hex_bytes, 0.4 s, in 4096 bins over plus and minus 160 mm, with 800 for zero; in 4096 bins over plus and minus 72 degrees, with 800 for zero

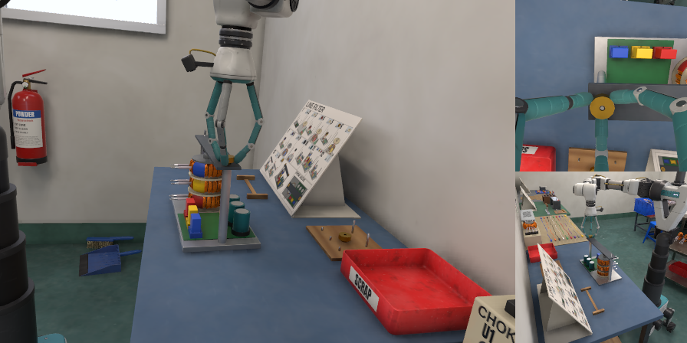R -42 181 729, 0 100 0, 22 0 98, 22, tips 0 -17 199, 17 8 199, -15 9 199. Base. Camera 373, 2 27 96, 100 -9 0

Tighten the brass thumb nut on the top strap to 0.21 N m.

8097F9802800804564D628007AA80785F8358117AF82E808800800800
